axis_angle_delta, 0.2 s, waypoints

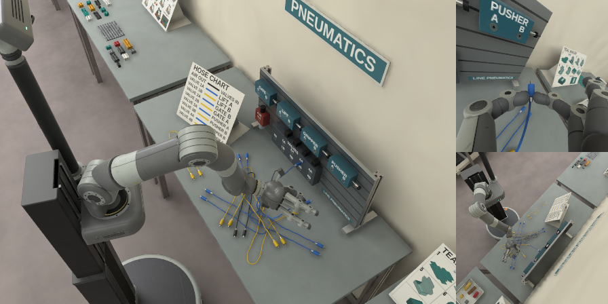R 744 -93 232, 87 -33 -36, -17 -90 40, 6, tips 0 -17 158, 30 103 172, 0 12 161, -30 104 172. Base. Camera 298 -835 1515, 14 63 -76, 97 -24 -2

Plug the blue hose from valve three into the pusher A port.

position: 1.7 3.2 2.2; rotation: -0.17 0.72 0.67 12.5; gripper: 0.0; thumb: 0.0 1.6 -1.1; index: 0.0 0.0 0.0; middle: 0.0 -2.6 -1.8; ring: 0.0 -0.1 0.1
